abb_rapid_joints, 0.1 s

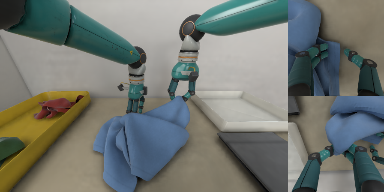R joints 87 41 -80 72 90 -79 -42, 550 -141 99, 0 0 -100, -1 100 0, 0, tips 0 -5 146, 12 11 147, -12 11 147. L joints 91 13 -97 37 -76 69 19, 575 28 21, 0 0 -100, 93 -37 0, 40, tips 0 30 145, 12 -28 146, -12 -28 146. Torso joints 483. Base. Head 0 26. Camera 200 0 290, 90 0 -44, 0 -100 0
T_ROB_R: MoveAbsJ [86.9,41.0,-80.4,71.7,90.4,-79.0,-42.1], vmax, fine, tool0;
T_ROB_R: g_MoveTo 0.0;
T_ROB_R: Set_thumb [0.0,-4.7,145.8];
T_ROB_R: Set_index [11.5,11.0,147.0];
T_ROB_R: Set_middle [-11.5,11.1,147.3];
T_ROB_L: MoveAbsJ [90.6,13.1,-96.9,37.0,-76.1,69.2,18.7], vmax, fine, tool0;
T_ROB_L: g_MoveTo 40.3;
T_ROB_L: Set_thumb [0.0,29.5,145.0];
T_ROB_L: Set_index [11.5,-27.8,146.3];
T_ROB_L: Set_middle [-11.5,-27.8,146.3];
Set_torso [483.0];
Set_base [0.0,0.0,0.0];
Set_head [-0.1,25.8];

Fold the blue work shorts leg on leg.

T_ROB_R: MoveAbsJ [86.9,41.0,-80.4,71.6,90.5,-79.1,-42.2], vmax, fine, tool0;
T_ROB_R: Set_thumb [0.0,24.7,126.6];
T_ROB_R: Set_index [11.5,-13.1,134.7];
T_ROB_R: Set_middle [-11.5,-14.2,134.6];
T_ROB_L: MoveAbsJ [90.3,12.7,-96.9,36.3,-76.2,69.1,18.4], vmax, fine, tool0;
T_ROB_L: g_MoveTo 40.9;
T_ROB_L: Set_thumb [0.0,29.8,145.1];
T_ROB_L: Set_index [11.5,-28.2,146.4];
T_ROB_L: Set_middle [-11.5,-28.2,146.4];
